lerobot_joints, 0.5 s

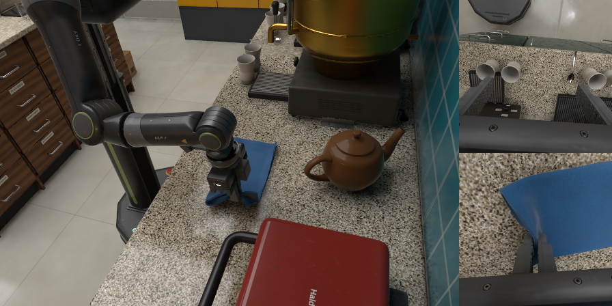R joints 20 27 80 31 -96 3, 533 -381 42, 8 7 -99, 3 100 8, 6. L joints -15 147 142 120 -37 41, 310 321 344, 0 0 -100, 0 100 0, 110. Torso joints 878. Camera 739 -852 654, -30 67 -68, 94 32 -10
{"right_j1.pos": 20.4, "right_j2.pos": 27.3, "right_j3.pos": 79.8, "right_j4.pos": 31.1, "right_j5.pos": -95.7, "right_j6.pos": 2.6, "right_grip.pos": 5, "left_j1.pos": -14.8, "left_j2.pos": 146.6, "left_j3.pos": 142.2, "left_j4.pos": 119.9, "left_j5.pos": -37.2, "left_j6.pos": 41.3, "left_grip.pos": 100, "t1.pos": 877.6}

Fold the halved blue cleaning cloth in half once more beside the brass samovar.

{"right_j1.pos": 20.6, "right_j2.pos": 14.2, "right_j3.pos": 98.3, "right_j4.pos": 6.7, "right_j5.pos": -108.1, "right_j6.pos": 7.8, "right_grip.pos": 0, "left_j1.pos": -14.9, "left_j2.pos": 146.7, "left_j3.pos": 142.1, "left_j4.pos": 120.0, "left_j5.pos": -37.1, "left_j6.pos": 41.1, "left_grip.pos": 100, "t1.pos": 877.7}
